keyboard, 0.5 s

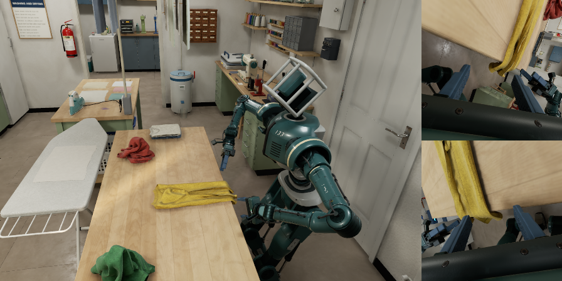R 88 854 1343, -22 71 -67, -10 66 74, 70. L 168 888 1053, -46 50 73, -21 -86 46, 70. Base. Camera 1790, 1 46 89, 100 -2 0

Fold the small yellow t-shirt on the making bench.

R> d16 f26 w7 k12 e3 l6 L> d1 f7 w7 i2 q1 l1
